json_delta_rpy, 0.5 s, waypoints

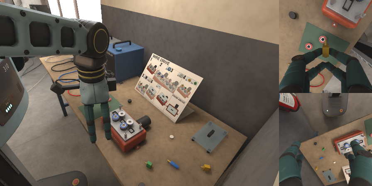R 379 -158 1151, 0 0 -100, 0 100 0, 112, tips 19 -66 131, 19 66 131, -19 66 131, -19 -66 131. L 405 246 978, 0 0 -100, -68 -74 0, 8, tips 19 12 130, 19 -12 130, -19 -5 128, -19 6 128. Base. Camera 388 -466 1456, 27 76 -58, 95 -29 6

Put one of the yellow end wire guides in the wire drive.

{"right": {"position": {"x": 0.0, "y": -0.1, "z": 0.0}, "rotation": {"roll": 0.1, "pitch": 0.0, "yaw": 0.0}}, "left": {"position": {"x": 39.7, "y": -98.4, "z": 8.6}, "rotation": {"roll": -0.4, "pitch": -0.3, "yaw": -24.3}, "grip": 0.00, "thumb": {"thumb_x": 0.0, "thumb_y": -14.4, "thumb_z": -6.4}, "index": {"index_x": 0.0, "index_y": 21.7, "index_z": -10.8}, "middle": {"middle_x": 0.0, "middle_y": 14.2, "middle_z": -8.0}, "ring": {"ring_x": 0.0, "ring_y": -14.2, "ring_z": -8.1}}}
